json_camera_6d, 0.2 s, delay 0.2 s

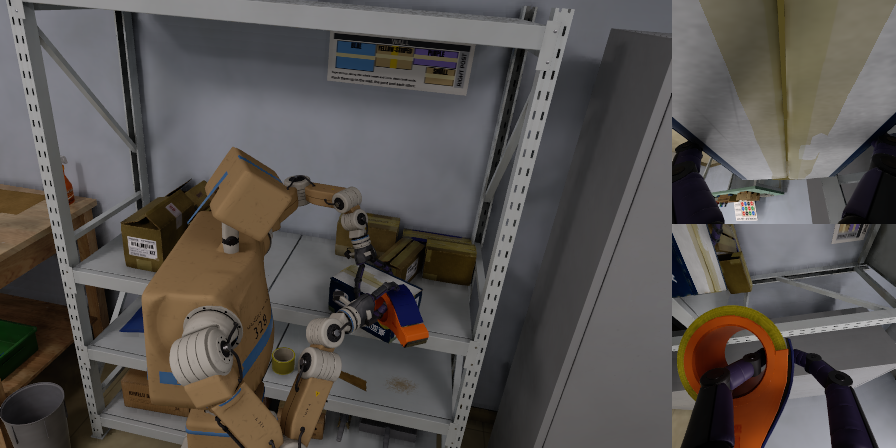R 146 177 1233, 72 -28 63, 16 -82 -55, 20, tips 0 -23 145, 0 14 146. L 130 210 1593, 30 95 12, 64 -29 71, 126, tips 0 95 131, 0 -91 135. Base. Camera 976, 7 -90 -43
{"right": {"position": [0.146, 0.177, 1.233], "rotation": [-0.672, -0.498, 0.548, 0.158, -0.819, -0.551], "gripper": 0.020, "thumb": [0.000, -0.023, 0.145], "index": [0.000, 0.014, 0.146]}, "left": {"position": [0.130, 0.210, 1.593], "rotation": [-0.710, 0.134, 0.692, 0.639, -0.292, 0.712], "gripper": 0.126, "thumb": [0.000, 0.095, 0.131], "index": [0.000, -0.091, 0.135]}, "base": [0.000, 0.000, 0.000]}

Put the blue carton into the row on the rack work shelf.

{"right": {"position": [0.146, 0.176, 1.233], "rotation": [-0.672, -0.498, 0.549, 0.157, -0.819, -0.551], "gripper": 0.005, "thumb": [0.000, 0.007, 0.131], "index": [0.000, -0.022, 0.125]}, "left": {"position": [0.030, 0.189, 1.635], "rotation": [-0.766, 0.153, 0.624, 0.561, -0.315, 0.766], "gripper": 0.126, "thumb": [0.000, 0.072, 0.143], "index": [0.000, -0.052, 0.150]}, "base": [0.000, 0.000, 0.000]}
